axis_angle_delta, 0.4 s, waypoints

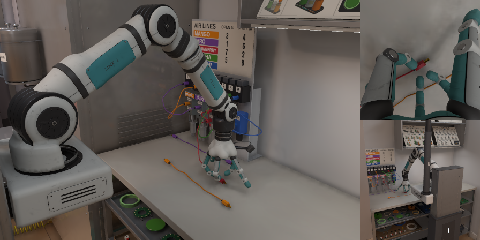R 649 57 22, -2 -1 -100, -99 13 2, 28, tips 0 -22 132, 109 -35 133, 13 18 132, -13 18 133, -113 -36 129. Base. Camera -85 -710 594, 55 77 -32, 81 -58 0

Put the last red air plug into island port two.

position: 0.0 0.0 -2.1; rotation: 0.07 -0.99 -0.08 0.2; thumb: 0.0 0.1 0.0; index: 0.4 -0.1 -0.4; middle: 0.0 0.0 0.0; ring: 0.0 0.0 0.0; little: 0.0 0.0 0.0
base: 0.0 0.0 0.0
